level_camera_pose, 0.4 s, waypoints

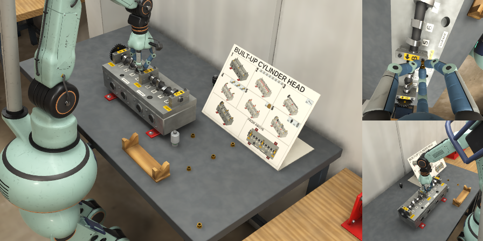R -138 964 1538, 1 100 1, -93 1 -37, 9, tips 0 -12 146, 11 6 146, -11 6 146. Base. Camera 1988, 1 62 78, 100 -1 0
R465741634501600501407501463009t500500500i500500500m500500500 B500500500

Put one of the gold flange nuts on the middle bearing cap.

R466744634500600501407501463000t500506497i492495496m508496496
